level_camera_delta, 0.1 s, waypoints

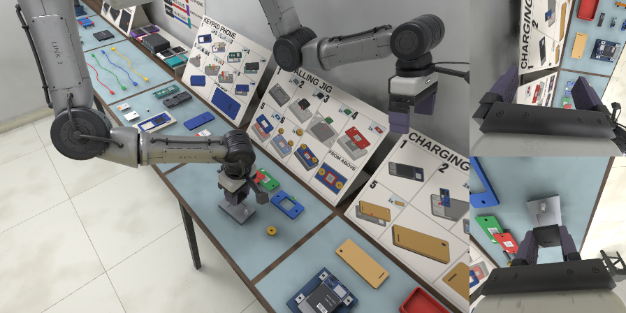R 9 661 481, 0 100 0, -69 0 -72, 39. L 399 416 513, 24 93 -30, -79 0 -62, 94. Base. Camera 747, 0 73 69, 100 0 0

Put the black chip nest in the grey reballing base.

R497502503500501500495 L498502503500500500500 B499500500
